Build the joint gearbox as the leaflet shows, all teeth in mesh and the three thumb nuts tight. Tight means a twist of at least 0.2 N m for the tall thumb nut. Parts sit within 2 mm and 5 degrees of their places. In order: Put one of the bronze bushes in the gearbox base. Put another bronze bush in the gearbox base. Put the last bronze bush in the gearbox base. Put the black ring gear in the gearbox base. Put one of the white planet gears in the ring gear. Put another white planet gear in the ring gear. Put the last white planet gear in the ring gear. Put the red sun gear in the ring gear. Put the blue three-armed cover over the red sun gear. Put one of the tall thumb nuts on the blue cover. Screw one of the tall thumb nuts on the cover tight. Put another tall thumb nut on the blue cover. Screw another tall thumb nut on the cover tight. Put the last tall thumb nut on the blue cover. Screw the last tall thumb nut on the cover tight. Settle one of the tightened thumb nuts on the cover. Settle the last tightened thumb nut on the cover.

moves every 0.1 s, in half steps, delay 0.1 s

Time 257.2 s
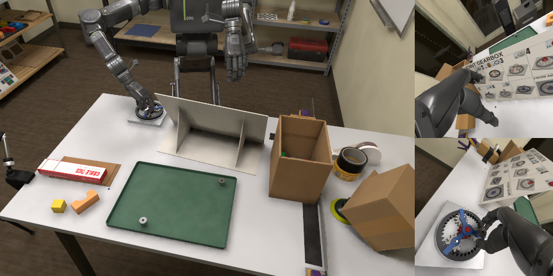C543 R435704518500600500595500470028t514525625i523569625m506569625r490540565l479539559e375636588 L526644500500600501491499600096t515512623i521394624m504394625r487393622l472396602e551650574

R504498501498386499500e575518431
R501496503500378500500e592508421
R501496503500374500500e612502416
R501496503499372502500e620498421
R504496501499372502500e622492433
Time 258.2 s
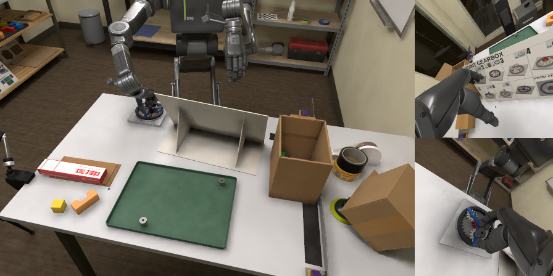C543 R436704519502600500534499594028t514525625i523569625m506569625r490540566l479539560e409638565 L526644500500600501491499600096t515512623i521394624m504394625r487393622l472396602e551650574

Rt501502500
R502498501499502502500t501506500i500496500m500495500
R502498501501506503500t500506500
R501498503501516503500i500496500m500495500
R500498504500530500500t500501499m500499500
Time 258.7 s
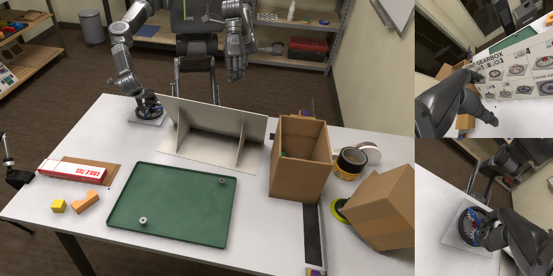C543 R436704518500600500538499593020t515529625i523565625m506564625r490540566l479539560e410638565 L526644500500600501491499600096t515512623i521394624m504394625r487393622l472396602e551650574

R500498504498554499500t501510497i500497499m500497498r500500499l500500499
R499498502498580499500t502519494i499494498m500493497r500500497l501500497
R499498502500596500500t503522492i499492497m499491496
R501498503500604500500t503522492i499492497r500500497l501500497
R503496503500606500500t503520493i499491497m499490496r500500497
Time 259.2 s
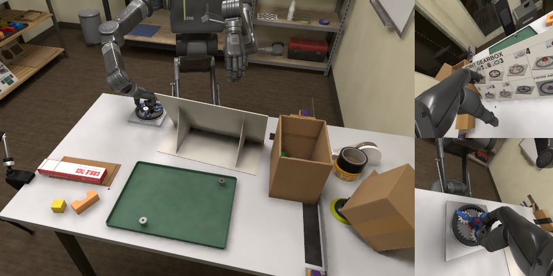C543 R435704518500600500585500553016t514532624i524563624m506563624r490540562l479539557e393640573 L525644500500600501491499600096t515512623i521394624m504394625r487393622l472396602e551650574

R503496503500608500500t503521493m500490496l500500498
R503496503500608500500r500500497l500500498
R501496503498606499500t503520493l500500498
R501496503498606499500m500491497r500501497l500501498
R501496503498606499500t503518494i498492498l500501498
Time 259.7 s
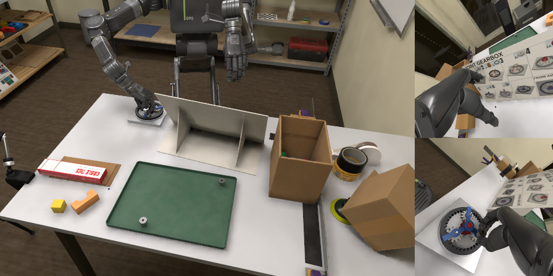C543 R435704518499600501595501469016t514533624i524563624m506563625r491541558l479540553e375639589 L526644500500600501491499600096t515512623i521394624m504394625r487393622l472396602e551650574

R501498503497604501500
R501498503495600502500r499501499l500501499
R501498503497602503500t502516495m500492497l500501499
R502498501499608497500t502515495r499501499
R503498499500612496500i499492498r500501499
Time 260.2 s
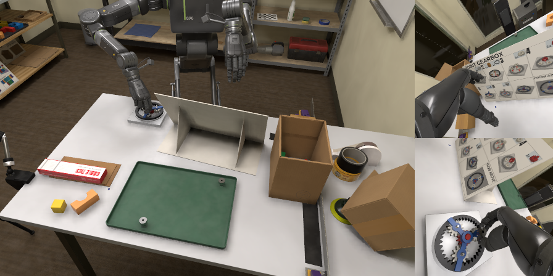C543 R435704519498600501540501409016t515533624i523564625m506563625r490542556l478541551e371638594 L526644500500600501491499600096t515512623i521394624m504394625r487393622l472396602e551649574

R503496499499612497500t501514495m499493497
R503496499500610500500i499493498
R501496498499608502500t501514496
R500496500499606502500m500494498
R500496500499606502500t502516495
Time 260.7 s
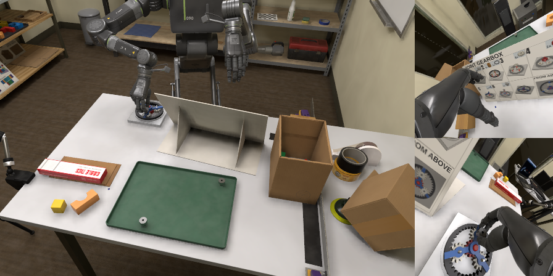C543 R435704519501600500455501411016t515531624i523563625m506562624r490543556l478541551e381647586 L526644500500600501491499600096t515512623i521394624m504394625r487393622l472396602e551649574

R500498500499608502500
R500496500502602501500
R499496502502570501500
Rt502515495i499495498m500495498
hold
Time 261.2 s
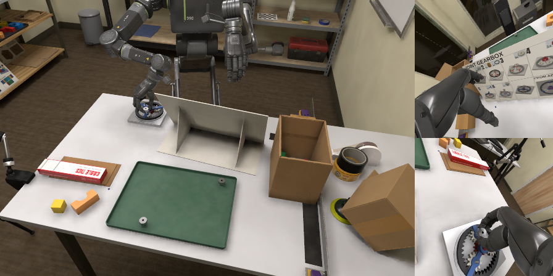C543 R435704519501600500410501456016t514531624i523562625m506562625r490543556l478541551e395654578 L526644500500600501491499600096t515512623i521394624m504394625r487393622l472396602e551649574

hold
hold
R499498502501486503500t501508498i500497499m500498499e491488501
R497498501501466503500t499500500i500499500m500499500
R497498501501430503500t500499500i500501500m500501500
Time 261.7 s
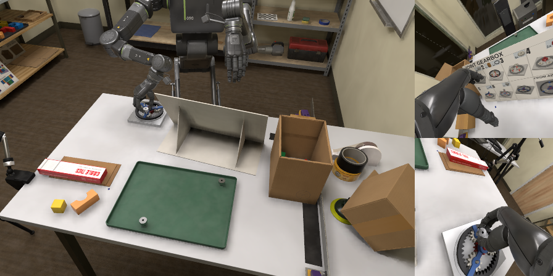C543 R435704519500600499414500449017t515530624i524563624m506562625r490543556l478541551e393652578 L526644500500600501491499600096t515512623i521394624m504394625r487393622l472396602e551649574

R497498501502398501500t500499500i500502500m500502500
R499498502502378501500t500499500i500503500m500503500e412458557
R499498504502372501500t499499499i500503500m500503500e415454561
R501496503500370500500t499499499i500501500m500503500e427452559
R503498503501372498500e442450548
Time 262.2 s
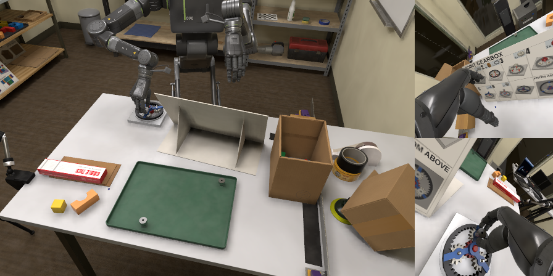C543 R435705519499600501489501401024t514527624i524566624m506566625r490543556l478541551e375644590 L525644500500600501491499600096t515512623i521394624m504394625r487393622l472396602e551650574

R504494501499390497500t500498500r500498502l500499502e463442528
R501496503499410497500i500501501m500501501r500498506l500498505e480440507
R500494500499422497500i500502501e491450496
R500496500501426498500
R499494497499428497500i500501500r500499503l501500502
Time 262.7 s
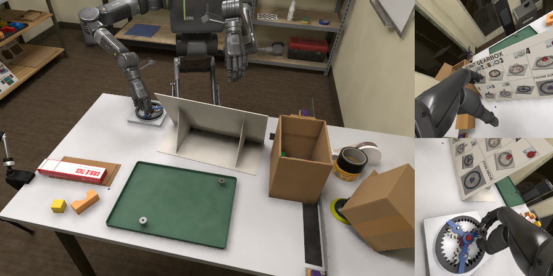C543 R435705519499600501560501420027t514525624i524567625m506568626r490540562l478539556e370632593 L526644500500600501491499600096t515512623i521394624m504394625r487393622l472396602e551650574

R500494500498430499500m500501500r500499503
R502496501498428499500r500500502l500500502
R504496501500420500500r500500502l500500502e527514470
R504498501501410498500e541518458
R502496501499400497500r500500501e554520446
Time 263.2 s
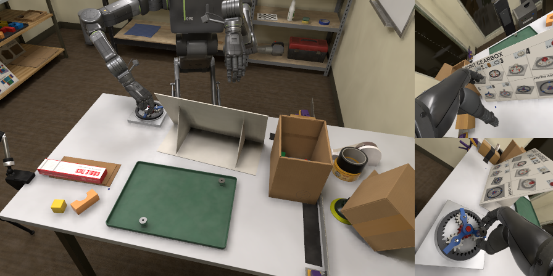C543 R435704518499600500595501470028t514525624i524568625m506569626r490540565l479539559e375635588 L525644500500600501491499600096t515512623i521394624m504394625r487393622l472396602e551650574

R504496501499386497500l500500501e574522433
R503496503500378500500e594516421
R504496501500372500500e611508417
R502498501499372502500e622502422
R501498503499372502500e625498432
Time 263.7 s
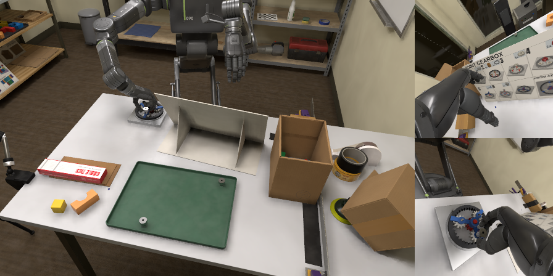C543 R436705518502600500578499563028t514525624i524568625m506569626r490540566l478539560e396638571 L526644500500600501491499600096t515512623i521394624m504394625r487393622l472396602e551650574

R501494503499390502500e606494450
R499494502501432503500
R497496501
hold
hold
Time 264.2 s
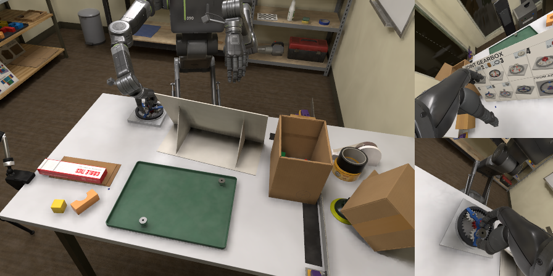C543 R436704519501600501538499592028t514525624i524568625m506569626r490540566l478539560e410637565 L526644500500600501491499600096t515512623i521394624m504394625r487393622l472396602e551650574

R501498503i500499500m500498500
R503498503497502501500t501504501i500495500m500494500
R503498503497508501500
R501498503499520502500t501505500i500495500m500495500
R501498503500534500500i500499500m500498499
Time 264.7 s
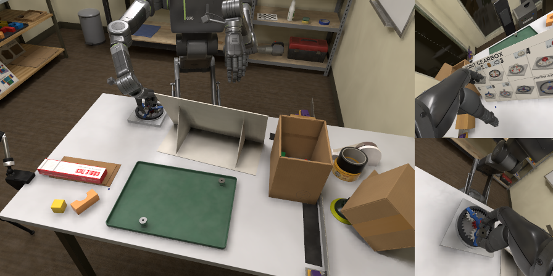C543 R436704519500600500543500590020t515528625i524563625m506564626r490540566l478539560e408637565 L526644500500600501491499600096t515512623i521394624m504394625r487393622l472396602e551649574

R501498503500558500500t501508498i499497499m500496498r500501499l500500499
R499498502500582500500t501513496i499495498m500494497r500500497l501500497
R499498502500600500500t502513496i499494498m500494498r500500497
R501498503498606499500t502514496i499493498m500493497r500500497l501500497
R501496503498606499500t502516495i499492498m500492497r500500497
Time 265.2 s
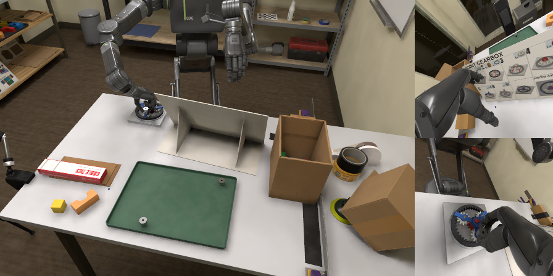C543 R436705518500600500589500546016t515531624i524562625m506563625r490540562l479539557e391639574 L526644500500600501491499600096t515512623i521394624m504394625r487393622l472396602e551649574

R501496503498606499500m500491497r500500497l500500498
R501498503500608500500r500500497l500500498
R501498503500608500500r500501497l500501498
R499498502500606500500t502514496m499492497l500501498
R499498502497606501500t502513496i499493498m499493497r500501498l500501498
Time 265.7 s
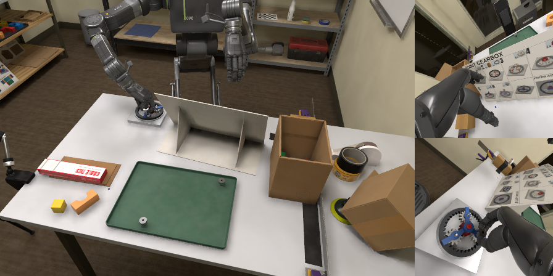C543 R435705518499600501592501462016t515531624i524562625m506562625r490541558l479540553e374638589 L526644500500600501491499600096t515512623i521394624m504394625r487393622l472396602e551649574

R499498502494600504500t502512496i499494498l500501498
R499498504493596506500t502511497r499501499
R499498504497602503500l500501499
R501498503499614497500t501512496i498493497r500502499
R502498501500616496500i498492497
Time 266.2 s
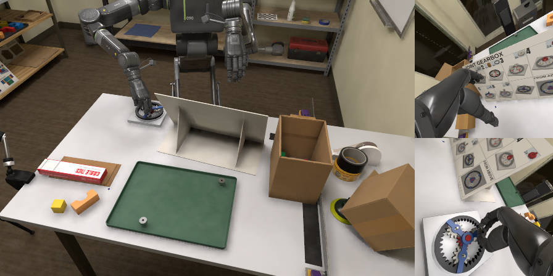C543 R435705519498600501534502406016t516532624i524563625m506563625r490542556l478542551e371637593 L526644500500600501491499600096t515512623i521394624m504394625r487393622l472396602e551649574

R502496501497614497500m500492497
R500496500497610501500t501515495i498491497m500491496
R500496500499608502500t502517494i498490497
R500496500499606502500
R500496500499606502500t501512497i499493498m500494498
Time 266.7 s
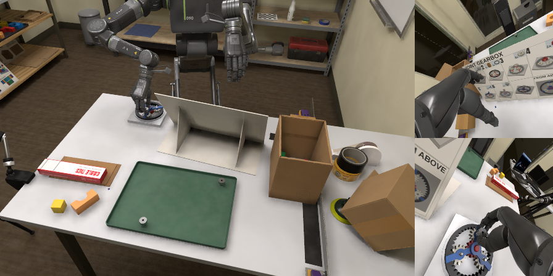C543 R435705519501600501447501415016t516531624i523562625m506561624r490543556l478542551e382646584 L526644500500600501491499600096t515512623i521394624m504394625r487393622l472396602e551649574

R499496502499606502500t501514496i499493498
R499496502499594502500t501518495i499492498m500493498
R501496503499560502500t501518494m500493497
Rt501515496i499494498m500495498
Rt501514496
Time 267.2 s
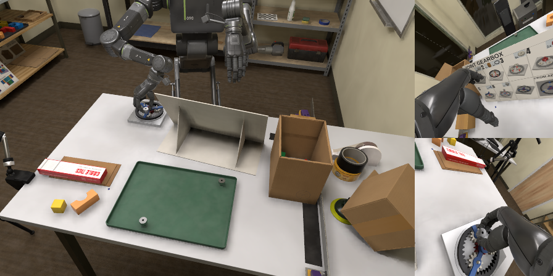C543 R435704519500600500408500461016t515530624i524561625m506561625r490543556l478542551e396652577 L526644500500600501491499600096t515512623i521394624m504394625r487393622l472396602e551649574

R499498502500500500500t501513496
Rt501511497i499495499m500496498
R499498502502490501500t501505498i500498499m500498499
R501498503502474501500t500501500i500501500m500501500e481486505
R501498503500442500500t500499500i500501500m500501500e456476519
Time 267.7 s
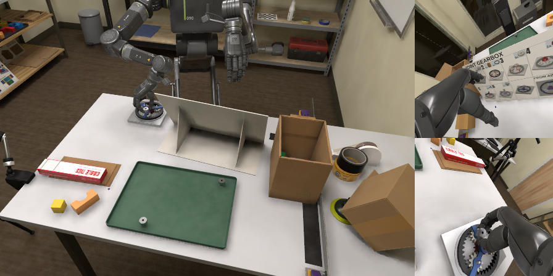C543 R435704519500600500411500455018t515529624i524562625m506562625r490543556l478542551e395652577 L526644500500600501491499600096t515512623i521394624m504394625r487393622l472396602e551649574

R502498501500406500500t499499500i500502500m500502500e429468538
R499496502500382500500t499498500i500502500m500502500e413462556
R501496503500374500500t500497500i500504500m500504500e412460564
R501496503498374499500t500497500i500503500e421458563
R503498503499374497500t500498500m500503500r500500501l500500501
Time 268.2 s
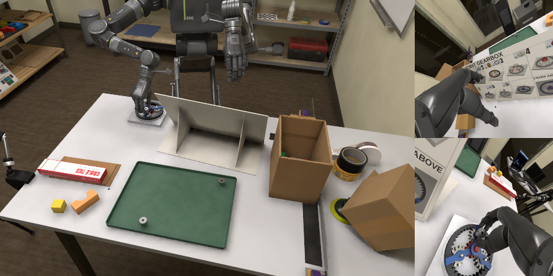C543 R435705519499600501478500402026t515525624i524567625m506566625r490543556l478542551e377643588 L525644500500600501491499600096t515512623i521394624m504394625r487393622l472396602e551650574

R503496503499386497500i500501500m500502500r500498504l500498504e453456541
R502496501499402497500e473462524
R502496501499414497500r500499504e485470509
R502496501499420497500r500499504l501499502e495480502
R502496501498422499500i500501500r500499504l501499504
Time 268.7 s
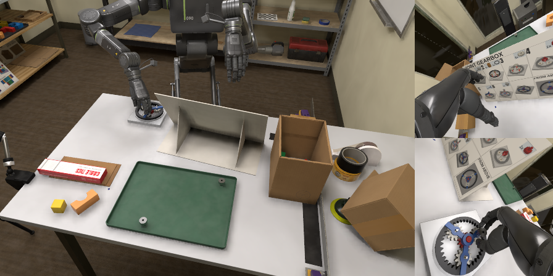C543 R435705519499600501555501417028t515525624i524568625m506568625r490541562l478540555e370635594 L526644500500600501491499600096t515512623i521394624m504394625r487393622l472396602e551650574

R500494500498424499500
R502496501498424499500r500500502
R502496501499420497500r500500502l500500501e525512471
R504496501499414497500l500500501
R504496501500404500500
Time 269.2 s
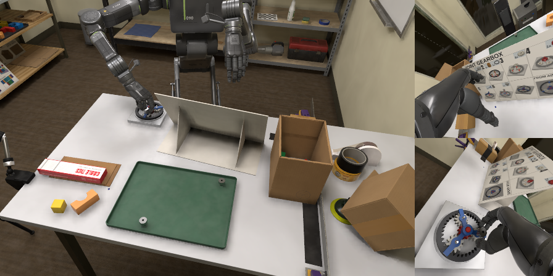C543 R435705518500600500594500466029t515525624i524568625m506568625r490540566l479539559e374636589 L526644500500600501491499600096t515512623i521394624m504394625r487393622l472396602e551649574

R504498501500390500500
R504498501500380500500
R503498503500374500500e605506417
R503496503500372500500e615494419
R501496503499372502500e622488426
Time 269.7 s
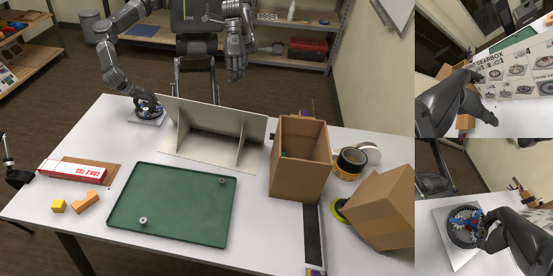C543 R436705519502600500582499557029t515525624i524569625m506568625r490540566l479539559e394640572 L526644500500600501491499600096t515512623i521394624m504394625r487393622l472396602e551650574

R501494503499386502500e609490445
R499494502499428502500
hold
R497498501500494504500
hold
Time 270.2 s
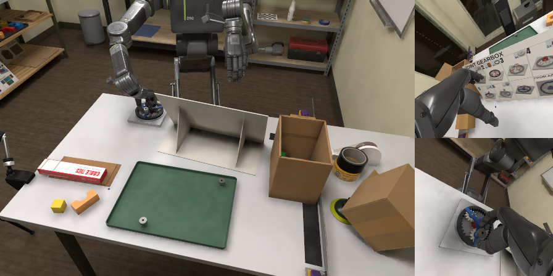C543 R436704519502600500542499591029t515525624i524569625m506568625r490540566l479539559e408638565 L526644500500600501491499600096t515512623i521394624m504394625r487393622l472396602e551650574

hold
Rt500501500m500499500
R501498503498502499500t500505500i500496500m500496500
R501498503498506499500m500496500
R500498504500518500500t500505500i500496500m500496500
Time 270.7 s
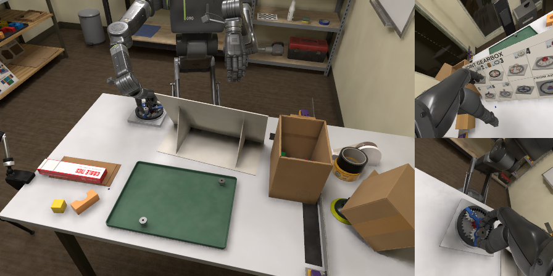C543 R436704518501600500543500590022t515528624i524566625m506565625r490540566l479539559e408638566 L526644500500600501491499600096t515512623i521394624m504394625r487393622l472396602e551650574

R503498503499532502500t500504500i500496500m500496500
R501498503499556502500t501509498m500497499r500500499
R501498503500580500500t502520493i498492497m500492496r500500497l500500498
R500498504501598498500t503525490i498490496m500490495l501500497
R500498504500604500500t503520493i498492497m500491496r500500497
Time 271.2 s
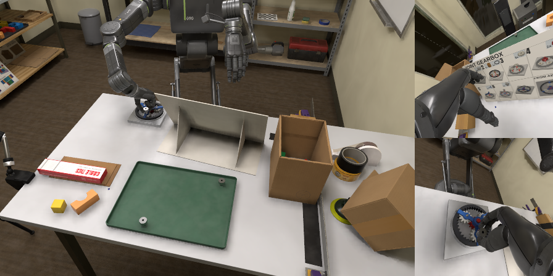C543 R436705518500600500581500559016t514532624i524562625m506562624r490540563l479539558e395640572 L526644500500600501491499600096t515512623i521394624m504394625r487393622l472396602e551650574

R500496504500608500500t504521493i498490497m499490496r500500497l501501497
R503496503498608499500t504520493
R501496503498606499500t504519494i499491498r500500497l500500498
R501496503498606499500t503518494m500491497l500500498
R501498503500608500500t503517494i499492497m500492497r500501497l500500498
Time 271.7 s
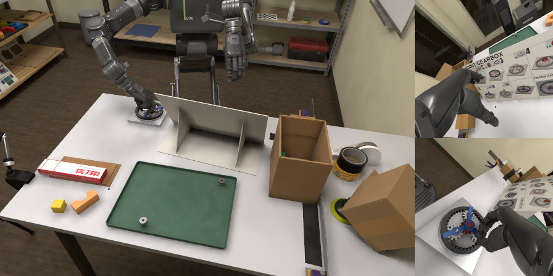C543 R435705518499600500597501476015t515532624i524563625m505562625r491540559l479540554e376640588 L526644500500600501491499600096t515512623i521394624m504394625r487393622l472396602e551650574

R501498503498606499500t502515495i498492497m500492497l500501498
R501498503495600502500t502514496i498493498m500493498r499501498
R501498503495600502500t502513496r499501499l500501499
R503498503498606499500
R502498501501614496500r500501499l500501499
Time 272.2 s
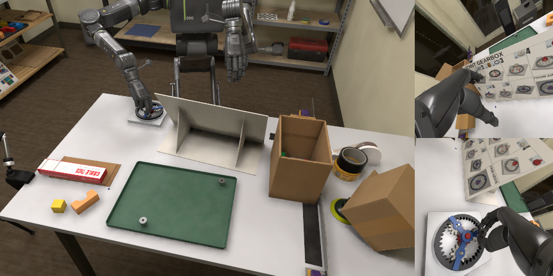C543 R435705519498600500548501412016t515532624i523563625m505563625r490541557l479541552e370638595 L526644500500600501491499600096t515512623i521394624m504394625r487393622l472396602e551649574

R502498501500614496500t501512497r500502499
R502498501498610499500
R502498501500608500500t501512497i499493498m500494498
R502498501500608500500t501511497i499494498m500495498
R502498501500608500500t501511497i499495498m501496498
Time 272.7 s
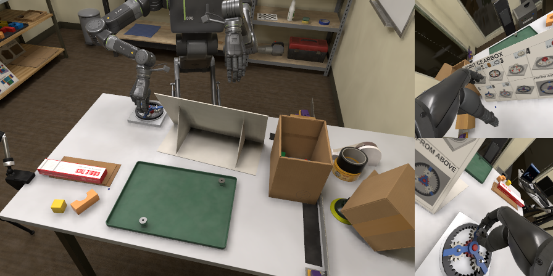C543 R435705519501600500461500408016t514531624i523562625m506562625r490543556l478542551e380647587 L526644500500600501491499600096t515512623i521394624m504394625r487393622l472396602e551649574

R502498501501608503500t501510497
R499498502502606501500i500496499
R501496503502596501500
R501496503502564501500t502513496
Ri499496499
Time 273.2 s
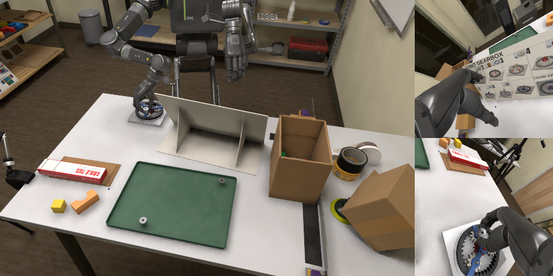C543 R435705519501600499407501462016t514531624i524562625m507562625r490543556l478542551e396655578 L526644500500600501491499600096t515512623i521394624m504394625r487393622l472396602e551649574

Rt503512497m499495498
hold
hold
R501498503500492500500t501506498i499498499m500498499
R501498503499478502500t499500500i501500500m501500500e483488504
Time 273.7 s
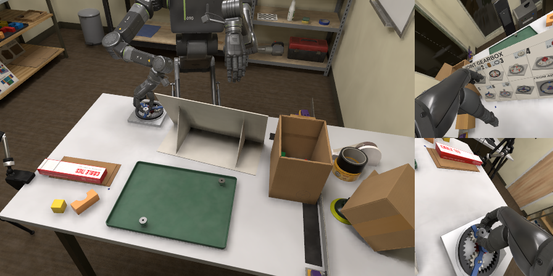C543 R435705519501600500407501463017t514530624i524562625m506562625r490543556l478542551e397655577 L526644500500600501491499600096t515512623i521394624m504394625r487393622l472396602e551649574

R500500500499446502500t499499500i500501500m501501500e459478516
R500498500499410502500t499498500i500502500m500502500e431468533
R501500503500384500500t500498500i500503500m500503500e413464551
R500498504500374500500t500498500i500504500m500504500e409460560
R501496503500372500500e416456565
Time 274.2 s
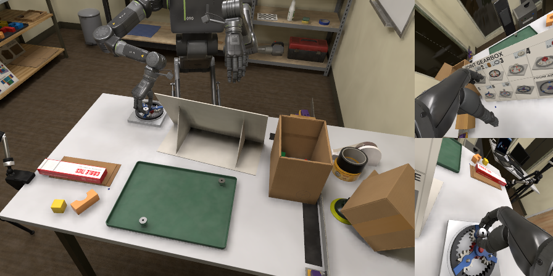C543 R435705519500600500453500412024t514527624i524566625m507566625r490543556l479542551e382648585 L526644500500600501491499600096t515512623i521394624m504394625r487393622l472396602e551650574

R502498505500372500500t499498500r500500501e430454560
R502498505501382498500t499497500e447452546
R500498504499398497500e465458527
R499498502499412497500
R500496500499418497500r500499502l500499502
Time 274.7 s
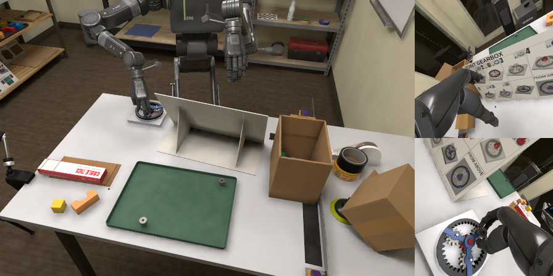C543 R435705519499600500541501409028t514525624i524568625m507568625r490543557l479542551e370638595 L526644500500600501491499600096t515512623i521394624m504394625r487393622l472396602e551650574

R502496501499422497500m500501500r500498505l500498505
R502496501498426499500t501500500i500501500r500498507l500497505
R502496501498424499500l500499505
R502496501500418500500r500499504l500500504
R504498501500412500500e537538467
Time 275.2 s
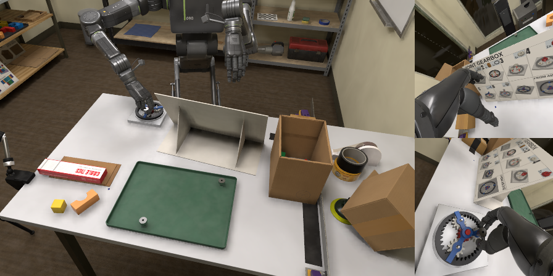C543 R435705519500600500587500450029t515524624i524568625m507569625r490541564l479539558e372638592 L526644500500600501491499600096t515512623i521394624m504394625r487393622l472396602e551650574

R504496501498404499500e552542456
R503498503498390499500e570534440
R501498503500380500500e590514422
R504498501500374500500e604502413
R502496501500388500500e600494424
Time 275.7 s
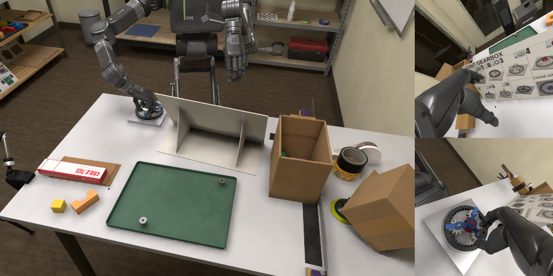C543 R436705519501600499593499536029t515525624i524568625m507569625r490540566l479539559e389644578 L526644500500600501491499600096t515512623i521394624m504394625r487393622l472396602e551650574

R502494501499430502500
hold
hold
hold
Rt500502500m500499500
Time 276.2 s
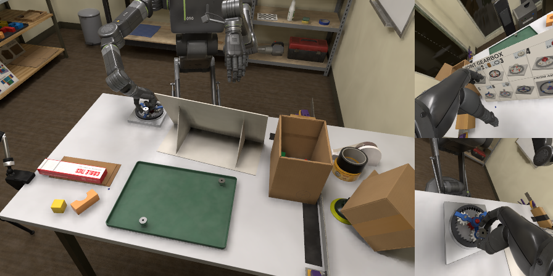C543 R436705519501600499578500563029t515525624i524569625m507569625r490540566l479539559e396643572 L525643500500600501491499600096t515512623i521394624m504394625r487393622l472396602e551650574

R502498501500504500500t500505500i500496500m500495500
R501498503500508500500t500505500
R500498504500520500500t500505500i500496500m500495500
R500498504499532502500t500501500i500496500
R501498503500548500500t501510497i499497499m499496498
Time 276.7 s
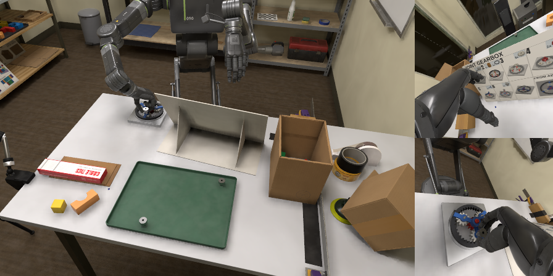C543 R436705519500600499585500553020t515529625i524564625m507564626r490540566l479539559e393644574 L526644500500600501491499600096t515512623i521394624m504394625r487393622l472396602e551650574

R501496503500562500500t503522492i498492497m499490495r500500497l500500498
R501496503500572500500t503527489i498490496m499488494
R503496503500572500500t503524491r500500497l501500497
R503496503500570500500i499489497m500487495r500500497
R504496501498566499500m500488495l501501498
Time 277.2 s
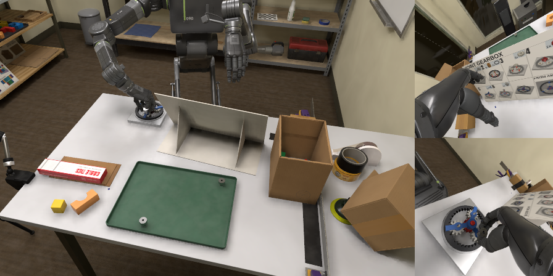C543 R435705519500600500600500502015t514532624i524562624m506563625r490540562l479539556e381645585 L525644500500600501491499600096t515512623i521394624m504394625r487393622l472396602e551650574

R502496501498562499500t503521492i498491497r500500497l500500498
R502496501498560499500t503519493i498493497m499490496l500500498
R502496501500562500500t503517495i498494498m500491497r500501497l500500498
R502496501500562500500t503516495m500491497l500501498
R502496501500562500500r500501498l500501498
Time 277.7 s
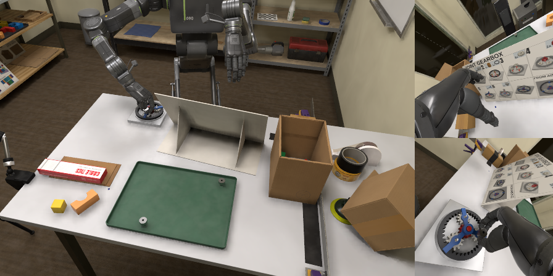C543 R435705519500600500588500453016t514532624i523562625m506563625r490541558l479540553e373643593 L526644500500600501491499600096t515512623i521394624m504394625r487393622l472396602e551650574

R501496503498562499500t503515495i499494498r500501499
R501496503498562499500t503514496m499492497r500501499l500501499
R499496502500560500500r499501499
R500496500500550500500t504514496r499501499
R500496500500536500500
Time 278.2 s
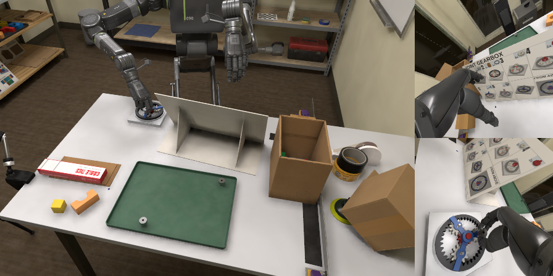C543 R435705519500600500557500418016t513532624i524562624m506563625r490542556l478542551e370642596 L526644500500600501491499600096t515512623i521394624m504394625r487393622l472396602e551650574

R501498503500498500500
hold
hold
hold
hold
